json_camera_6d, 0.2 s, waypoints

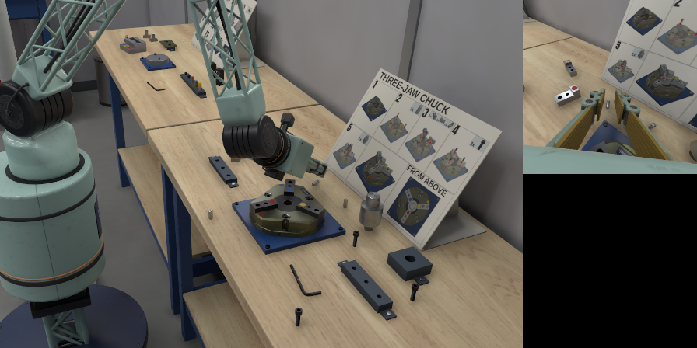R 135 -16 1358, 46 17 87, 81 31 -49, 25. Base. Camera 717, 3 -87 -50
{"arm": {"position": [0.135, -0.016, 1.358], "rotation": [0.355, -0.935, -0.009, 0.811, 0.313, -0.494], "gripper": 0.025}, "base": [0.000, 0.000, 0.000]}

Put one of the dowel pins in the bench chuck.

{"arm": {"position": [0.134, -0.004, 1.366], "rotation": [0.361, -0.932, 0.001, 0.809, 0.313, -0.497], "gripper": 0.025}, "base": [0.000, 0.000, 0.000]}
